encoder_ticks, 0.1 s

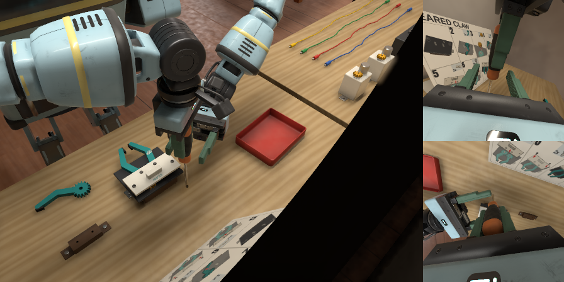R joints 134 -5 -99 75 -71 85 43, 474 99 219, 0 1 -100, 57 -82 -1, 29. L joints -43 132 30 129 -74 -49 -27, 470 107 188, 57 -82 0, -82 -57 0, 60. Torso joints 401. Base. Camera 838 -115 688, -53 42 -74, 60 80 2
3577,1996,924,2904,1244,3010,2537,29,1554,3547,2389,3517,1206,1491,1746,60,401,0,0,2048

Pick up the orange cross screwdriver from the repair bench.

3565,1995,918,2903,1241,3003,2535,0,1554,3503,2354,3529,1150,1494,1761,60,407,0,0,2048
